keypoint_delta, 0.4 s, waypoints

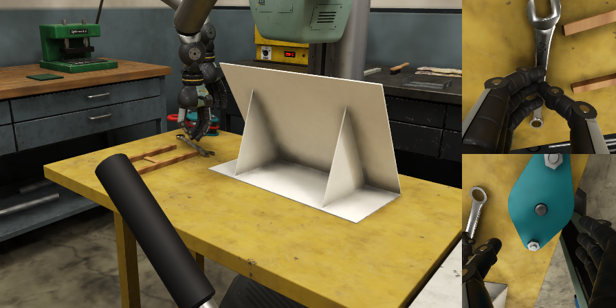R -67 321 1401, 7 100 -3, 43 0 90, 99, tips 0 -59 145, 23 58 147, 0 58 147, -23 58 147. L -106 364 1257, 0 100 -1, -88 0 -48, 0, tips 0 6 144, 23 -1 145, 0 -7 147, -23 0 145. Base. Camera 1263, 0 32 95, 100 0 0

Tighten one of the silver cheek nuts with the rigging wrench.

R458502519507501496466501520t500500500i500500500m500500500r500500500 L501500500t500493497i500500500m500507497r500500500 B500500500
